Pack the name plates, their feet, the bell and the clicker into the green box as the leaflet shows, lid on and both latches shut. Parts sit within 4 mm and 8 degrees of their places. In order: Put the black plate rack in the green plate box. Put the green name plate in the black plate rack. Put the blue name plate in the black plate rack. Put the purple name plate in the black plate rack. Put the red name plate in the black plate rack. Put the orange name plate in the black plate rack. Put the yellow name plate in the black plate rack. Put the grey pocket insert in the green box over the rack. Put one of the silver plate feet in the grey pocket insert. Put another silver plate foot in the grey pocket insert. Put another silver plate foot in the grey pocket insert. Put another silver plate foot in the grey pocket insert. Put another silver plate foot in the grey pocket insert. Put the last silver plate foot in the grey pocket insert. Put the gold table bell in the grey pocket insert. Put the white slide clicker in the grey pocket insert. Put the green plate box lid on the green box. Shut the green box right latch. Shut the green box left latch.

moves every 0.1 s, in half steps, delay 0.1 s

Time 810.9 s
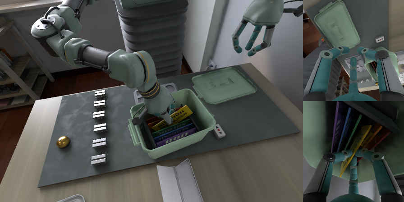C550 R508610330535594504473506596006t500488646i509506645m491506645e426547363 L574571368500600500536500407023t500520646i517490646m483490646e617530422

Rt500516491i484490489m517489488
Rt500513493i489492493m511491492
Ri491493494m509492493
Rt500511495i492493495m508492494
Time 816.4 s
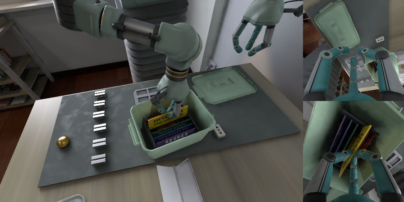C550 R507604330486598487463507593002t500489646i507504644m493504644e450529361 L574571368500600500536500407023t500520646i517490646m483490646e616530422

R497528503
R496528501
R496528501t500510495i499494498m501494498
R498524501i500495498m500494498
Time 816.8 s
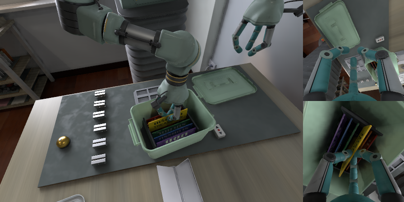C550 R507609330486598488463507593002t500489646i508504645m493504645e451532361 L574571368500600500536500407023t500520646i517490646m483490646e616530422

R499522503t500509495
R499518503t500509496i500495499m500495499
R499514503t500509495m501494498
Rt500512494i498494498m502493498
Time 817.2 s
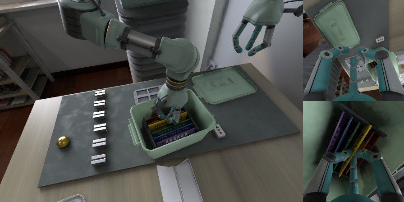C550 R507613330486598487463507593003t500489646i508504644m493504645e452535361 L574571368500600500536500407023t500520646i517490646m483490646e616530422

Rt500510495
Ri499495498m501494498
Rt500509495m500495498
Rt500508496i500496499m499495499
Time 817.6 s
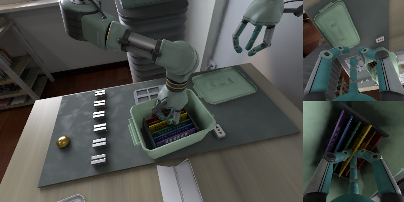C550 R507614330486598487463507593002t500489646i508504645m493504645e452536361 L574571368500600500536500407023t500520646i517490646m483490646e616530422

hold
Rt500504498i500498500m500498500
Rt500501500i500499500m501500500
Rt500499500i501501500m499501500
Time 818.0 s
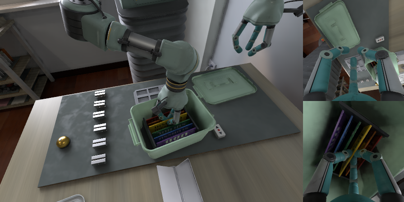C550 R507614330486598487463507593003t500489646i508504645m493505645e452536361 L574571368500600500536500407023t500520646i517490646m483490646e616530422

Rt500497500i503501500m497501500
Rt500496500i504502500m496501500
Rt500497499
Rt500498500m496502501
